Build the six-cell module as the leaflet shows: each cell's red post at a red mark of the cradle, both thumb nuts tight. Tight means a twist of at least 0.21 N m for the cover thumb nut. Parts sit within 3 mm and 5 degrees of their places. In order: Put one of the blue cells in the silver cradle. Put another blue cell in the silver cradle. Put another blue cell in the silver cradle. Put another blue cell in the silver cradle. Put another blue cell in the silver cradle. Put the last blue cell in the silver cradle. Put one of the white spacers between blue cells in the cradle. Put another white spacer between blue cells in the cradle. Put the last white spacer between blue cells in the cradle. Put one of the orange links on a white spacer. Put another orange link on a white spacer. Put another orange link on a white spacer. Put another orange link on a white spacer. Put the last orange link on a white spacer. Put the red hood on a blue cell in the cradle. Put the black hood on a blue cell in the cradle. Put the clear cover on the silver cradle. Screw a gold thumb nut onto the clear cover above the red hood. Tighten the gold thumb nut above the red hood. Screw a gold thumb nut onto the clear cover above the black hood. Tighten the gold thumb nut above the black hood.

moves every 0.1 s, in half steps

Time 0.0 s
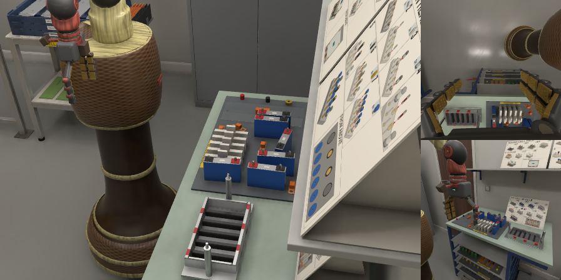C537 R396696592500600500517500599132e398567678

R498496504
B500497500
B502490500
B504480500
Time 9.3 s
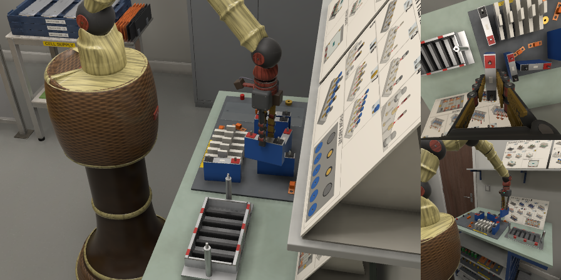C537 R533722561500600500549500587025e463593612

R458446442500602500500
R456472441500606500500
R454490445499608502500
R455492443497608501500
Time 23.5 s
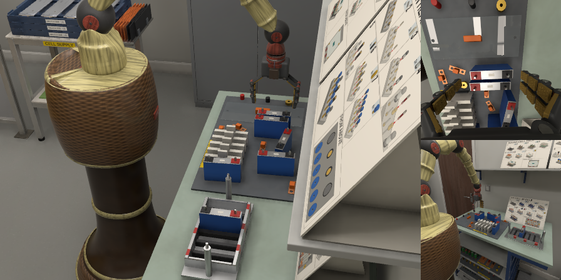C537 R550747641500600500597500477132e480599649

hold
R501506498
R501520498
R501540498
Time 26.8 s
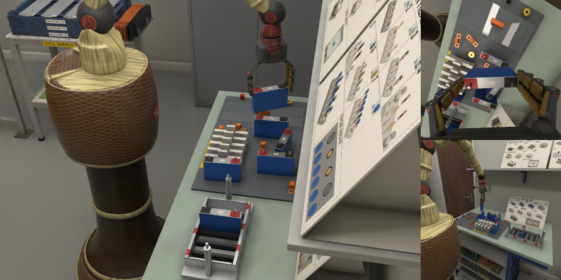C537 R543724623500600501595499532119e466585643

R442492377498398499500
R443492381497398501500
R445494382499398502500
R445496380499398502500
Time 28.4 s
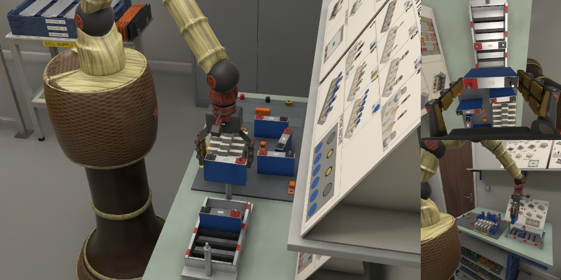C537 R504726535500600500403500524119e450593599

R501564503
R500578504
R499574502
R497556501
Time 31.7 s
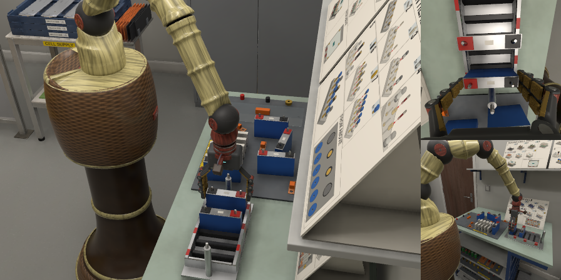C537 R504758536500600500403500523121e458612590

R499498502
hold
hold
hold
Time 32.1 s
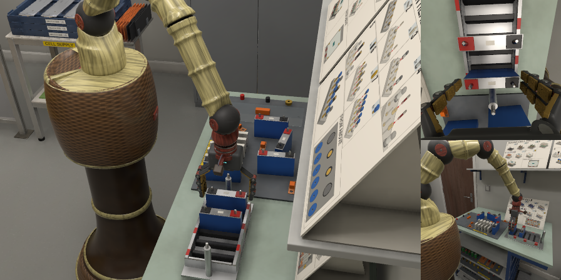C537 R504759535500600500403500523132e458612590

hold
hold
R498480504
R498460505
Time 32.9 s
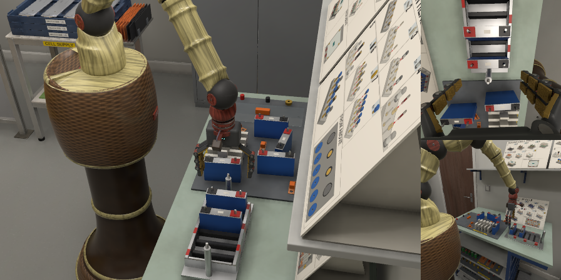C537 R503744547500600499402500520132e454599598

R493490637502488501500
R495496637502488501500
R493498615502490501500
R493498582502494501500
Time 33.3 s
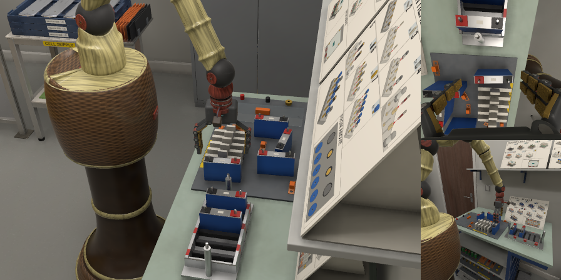C537 R503743572500600499401500513132e454591612

R494504543
R496510518
R498514504
R499514502
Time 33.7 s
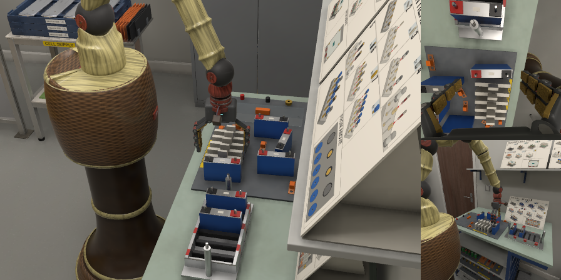C537 R502746575500600500401500512132e455591614

R499508502
Re509500493
hold
hold
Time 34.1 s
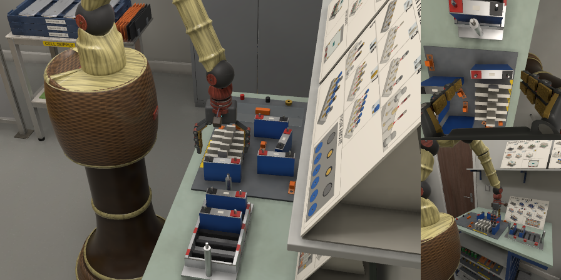C537 R502747575500600500401500512132e455592613

R495506502500504500500
R493520501500508500500
R493540501
R497552501498504499500
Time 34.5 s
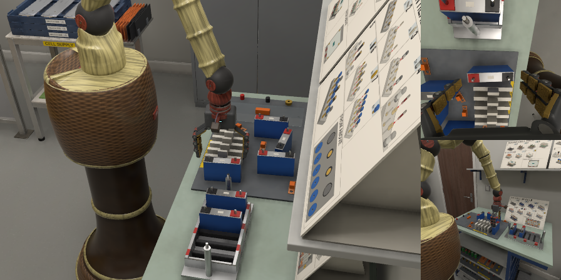C537 R501753575500600500401500516132e457595611

R497546501
R498530504
R497510503
R497500503
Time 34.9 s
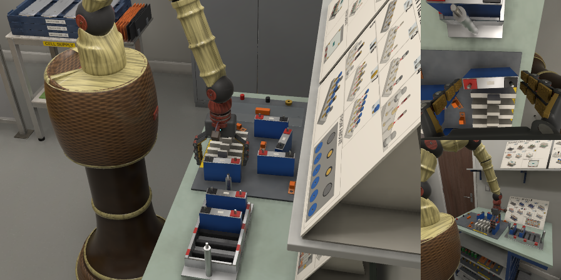C537 R501759575500600500401500517132e460600609

hold
R499496502500500500477
hold
hold
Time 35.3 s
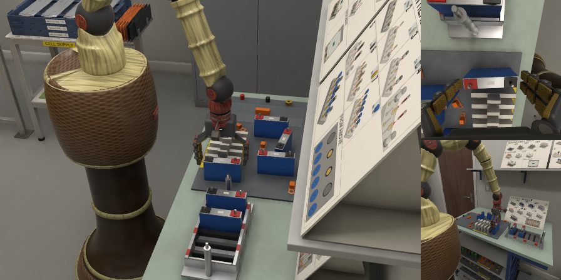C537 R502759575500600500401500517132e460600609

hold
hold
hold
hold
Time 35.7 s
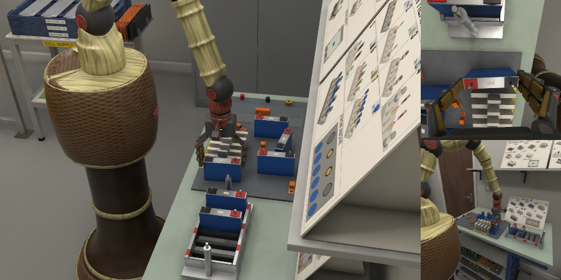C537 R502759575500600500401500517120e460600609

hold
hold
hold
hold
hold
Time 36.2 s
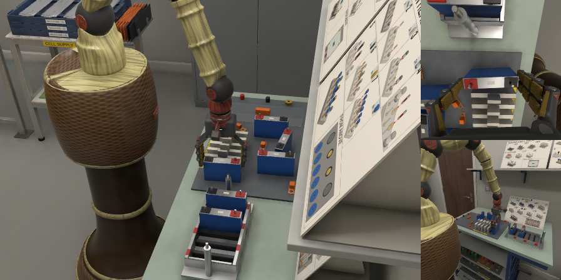C537 R502759575500600500401500517119e460600609

R497486503
R497470503
R499432497
R499400493
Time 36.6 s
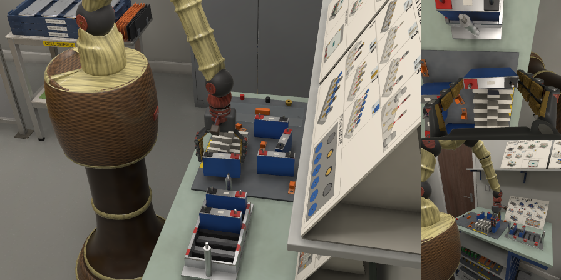C537 R501751575500600500401500517119e458596611

R497376472
R493374451
R493388421500502500500
R494414399500504500500
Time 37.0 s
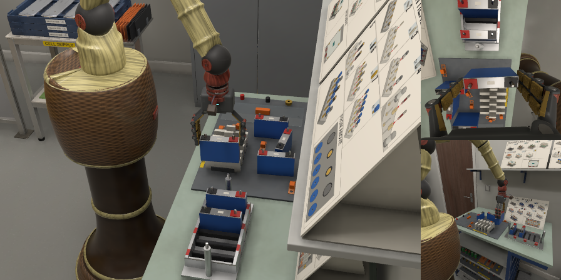C537 R500728563500600500402500517119e448584614

R492446383
R490470373500502500500
R487488370500504500500
R485492369
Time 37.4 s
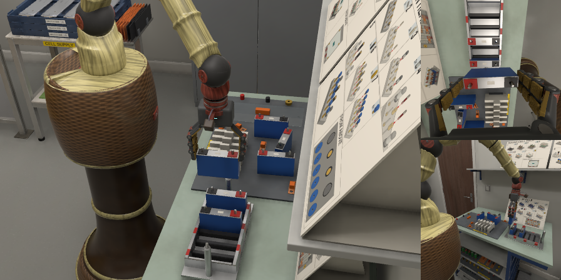C537 R498724536500600502402499520119e446588602

R484494371496504498500
R485498374
R486516376496504498500
R487536381
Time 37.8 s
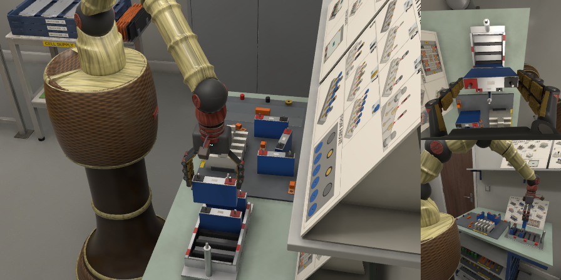C537 R495727510500600501402500522119e446600587

R489560401
R493574425496502500500
R495574461
R497558488
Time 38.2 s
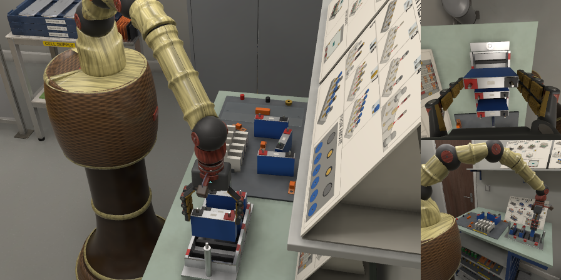C537 R494742495499600500403499523119e448617574

R497532503
R498514505
hold
hold
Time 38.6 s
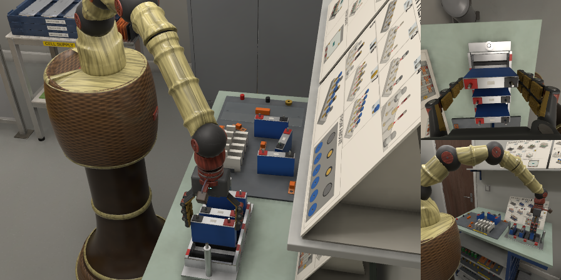C537 R494747496500600499403500523119e449620573

hold
hold
R499496502
R499502502
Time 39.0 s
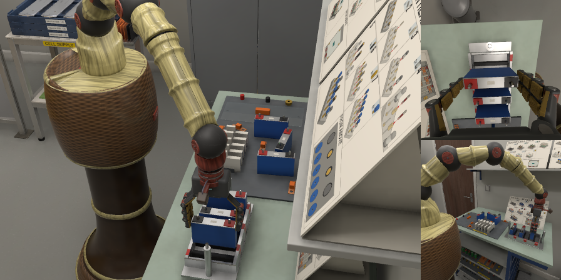C537 R494747495500600499403500523119e449621573

R498512504
R497520503
R497526503
R497526503
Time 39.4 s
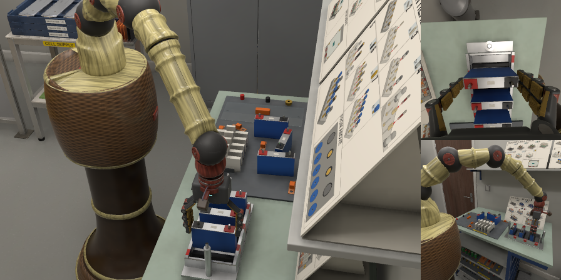C537 R494753495500600500403500523119e450624572

R498526504
R499522502
R497516501
R499506502
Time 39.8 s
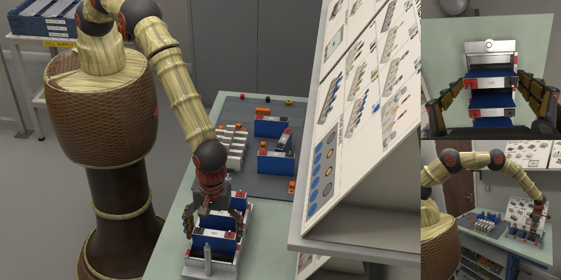C537 R494758496500600500403500523119e450628571

R499500502
hold
hold
R497502501500500500513
hold
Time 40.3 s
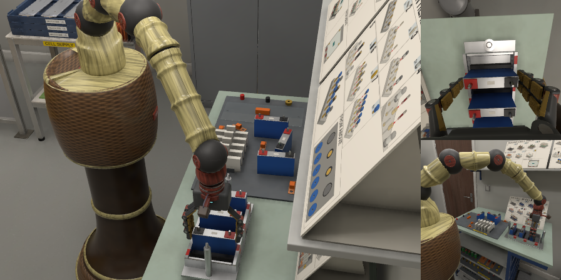C537 R494758495500600500403500523119e451629570

hold
hold
hold
hold
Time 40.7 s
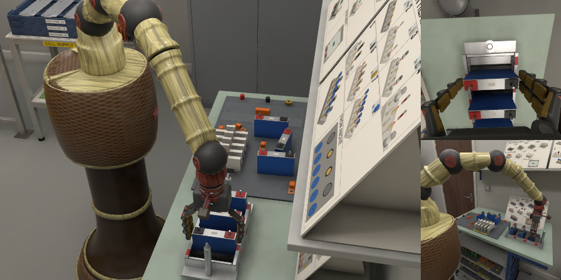C537 R494759495500600500403500523128e451630570

hold
hold
hold
hold
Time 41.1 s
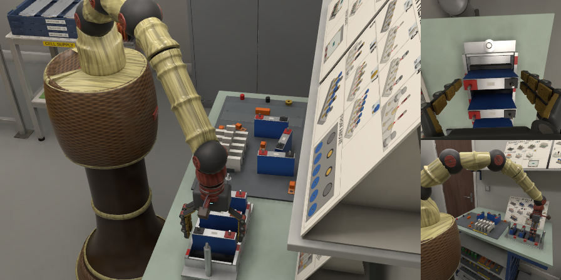C537 R494759495500600500403500523132e451629570

hold
R499482502
R500462504
R507430514
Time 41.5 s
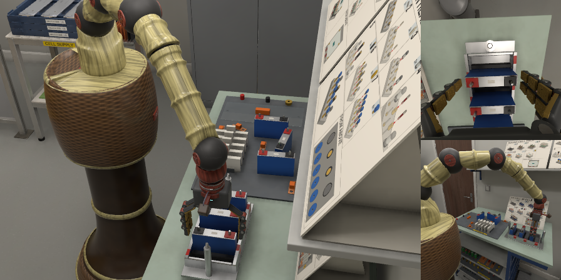C537 R495754495500600500403500523132e450627571

R514410532
R532422562
R550452591502498501500
R564482613502498501500
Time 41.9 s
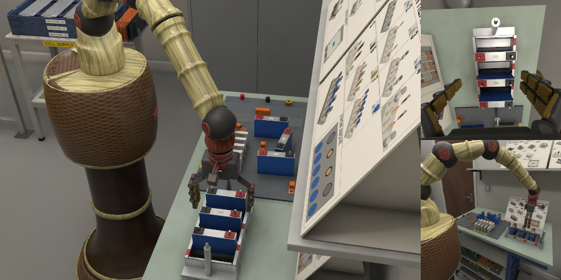C537 R502742510500600499402500522132e452614580

R572492619
R572498625
R570496624503498499500
R568494624
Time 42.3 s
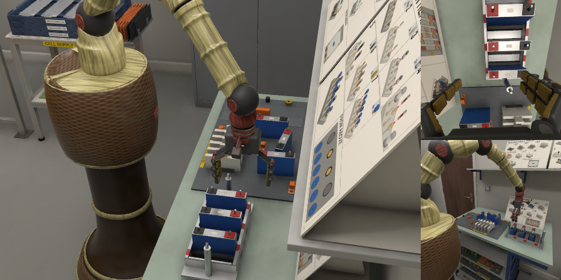C537 R518742534500600499402500522132e460607593

R570496624500498500500
R572496625500498500500
R572498625
R571496623503498499500
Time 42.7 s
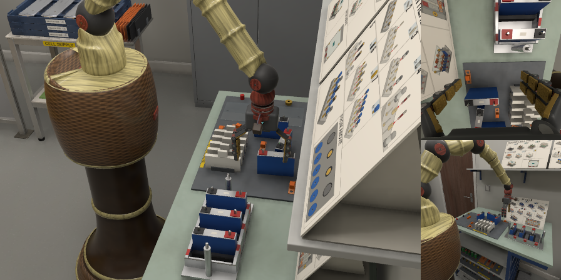C537 R533742560500600499402500521132e468603606

R568496619
R559496604
R546498584501498498500
R528506551
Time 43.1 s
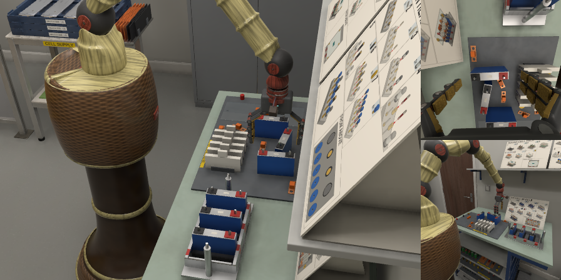C537 R545742580500600499402500520132e474603617

R511516524
R502522505
R497520501
R497510501
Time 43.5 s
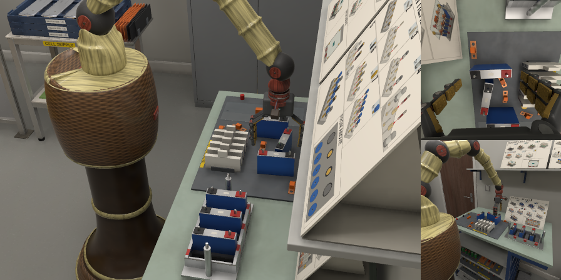C537 R546747581500600500402500519132e477606618

hold
hold
hold
R497506501
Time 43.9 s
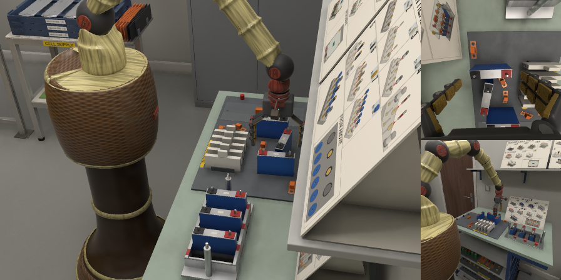C537 R546747581500600500402500519132e477606618

R496520498
R496540498
R498552499
R497548501
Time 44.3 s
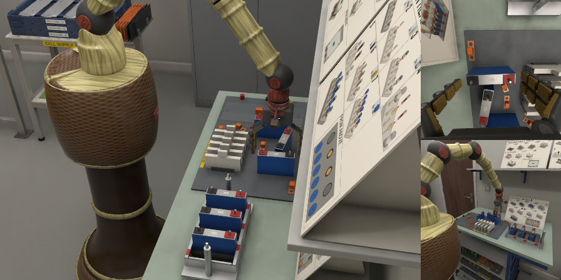C537 R546756581500600500402500519132e479611616

R499530502
R499510502
hold
hold
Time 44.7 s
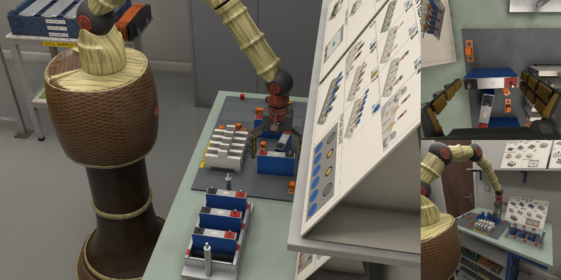C537 R546759581500600500402500519132e481614615

R498496504500500500477
hold
R499496502
hold
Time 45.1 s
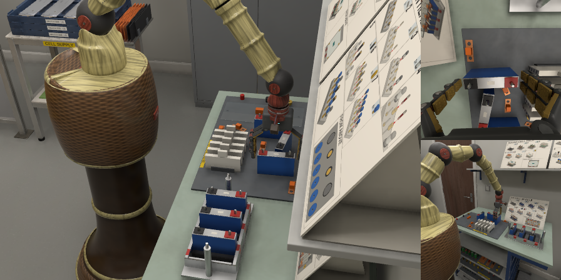C537 R546759581500600500402500519131e481614615

hold
hold
hold
hold
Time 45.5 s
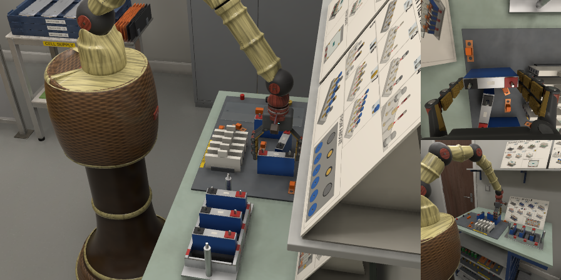C537 R546759581500600500402500519119e481614615

hold
hold
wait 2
R497484501
R495468498
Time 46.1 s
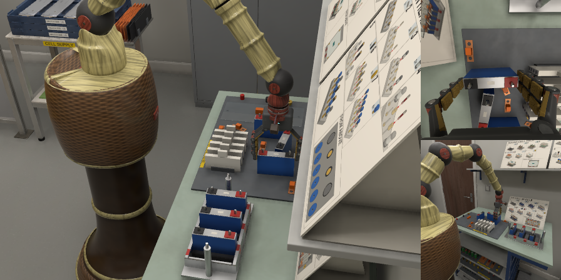C537 R545759581500600500402500519119e480614615

R486428483
R471396468
R455374448
R440380432500502500500
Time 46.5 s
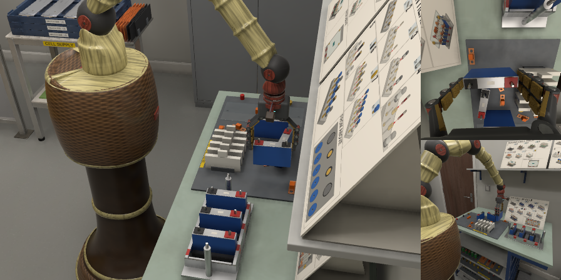C537 R540742575500600500402500519119e472602615

R434394417
R428416410
R423444401499502502500
R417470396
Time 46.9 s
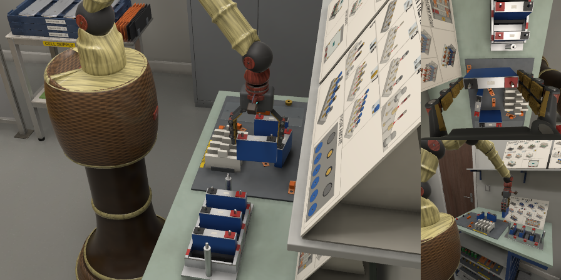C537 R526725556501600500402501520119e460593609

R411488394499504502500
R411496394
R416510402
R428526416498502499500
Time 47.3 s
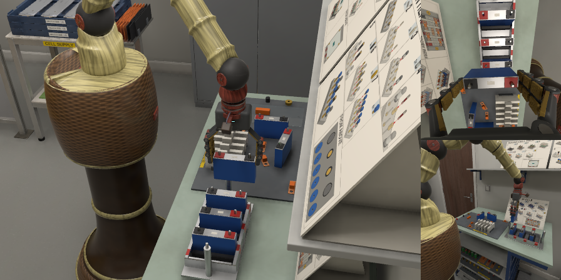C537 R508726534500600500402500522119e452594598

R450554445
R474572469
R488578493
R498566499
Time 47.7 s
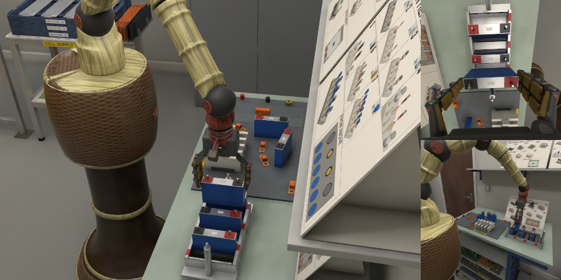C537 R501740525500600500403500523119e452603590

R498542504
R497518503
R497500503
hold
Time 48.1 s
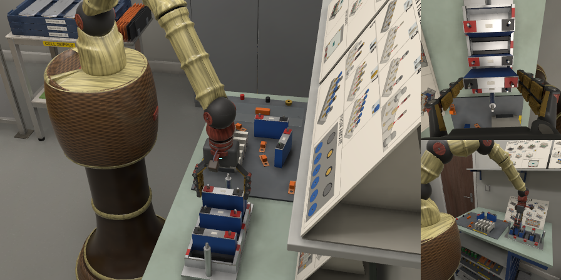C537 R501747525500600500403500523119e453607588

R498494504
hold
hold
hold
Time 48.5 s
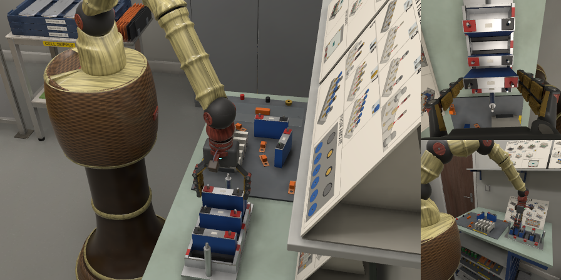C537 R501747525500600500403500523119e453607588

R498496504
R497502503
R497512501
R497518501
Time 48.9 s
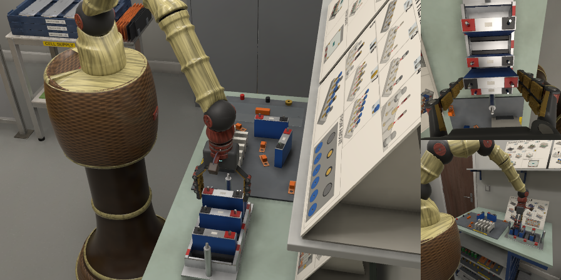C537 R501750525500600500403500523119e454609587

R499524502
R499524502
R498524504
R498520504
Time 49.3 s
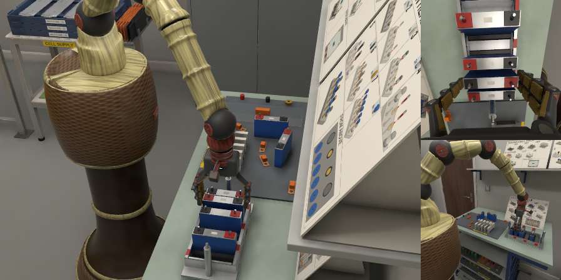C537 R501756525500600500403500523119e455613586

R499514502
R499506502
R499498502
hold
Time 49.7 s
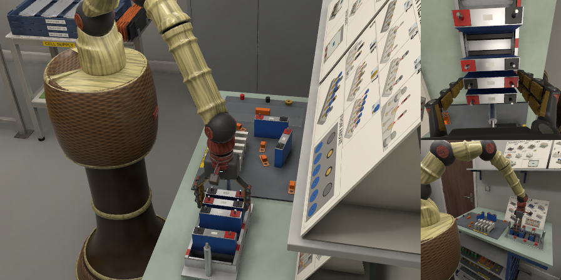C537 R501758525500600500403500523119e456615585

hold
R497500501500500500513
hold
hold
R499498502
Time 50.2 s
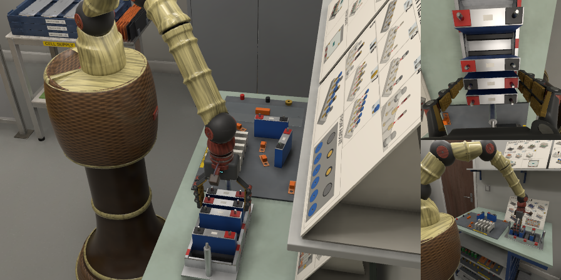C537 R501759525500600500403500523125e456615585

hold
hold
hold
hold
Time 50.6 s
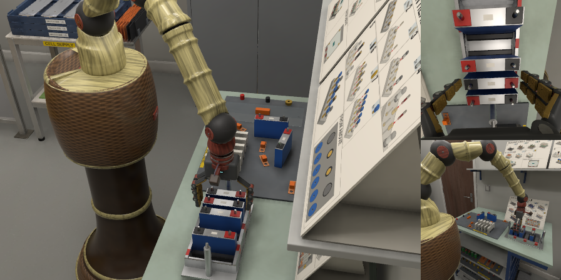C537 R501759525500600500403500523132e456615585

hold
R497482501
R498464504
R505434513500506500500
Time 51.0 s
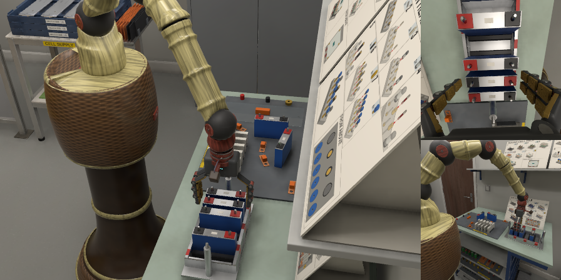C537 R502754525500600500403500523132e455613586

R515420531500516500500
R537434555500536500500
R555464585500554500500
R570490605502566501500
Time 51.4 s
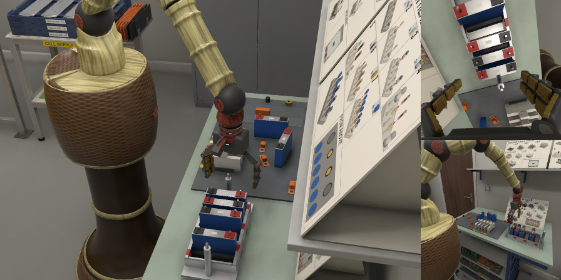C537 R510744538500600499414501551132e456604594

R578496612500572500500
R579496615500576500500
R578496617500576500500
R578496617501576498500
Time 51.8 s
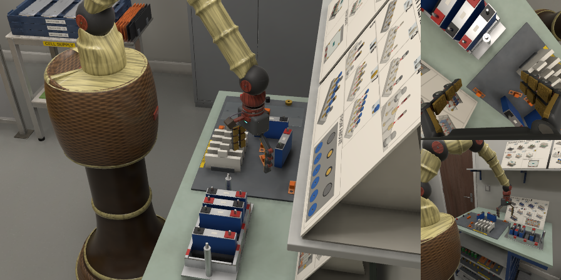C537 R527744562499600499453501588132e465602607

R577496619501576498500
R577496619503574499500
R578496617503574499500
R578498612501572498500
